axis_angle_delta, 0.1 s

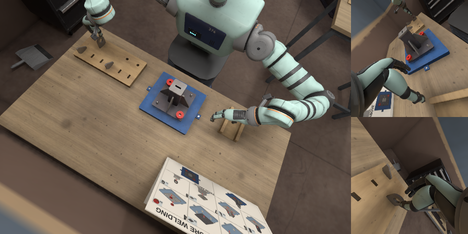R 364 -402 94, -17 0 -99, 0 -100 0, 20, tips 13 23 105, 18 55 105, 4 56 105. L 436 251 118, 0 0 -100, -34 94 0, 70, tips 13 2 105, 18 -81 106, 3 -81 105. Base. Camera 716 111 690, -32 -5 -95, -49 87 12

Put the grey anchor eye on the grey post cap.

right position: 0.0 -0.1 -0.3; gripper: 2.0; thumb: 0.0 0.0 0.0; index: 0.0 0.0 0.0; middle: 0.0 0.0 0.0
left position: 0.0 0.0 0.0; gripper: 7.0; index: 0.0 0.0 0.0; middle: 0.0 0.0 0.0
base: 0.0 0.0 0.0
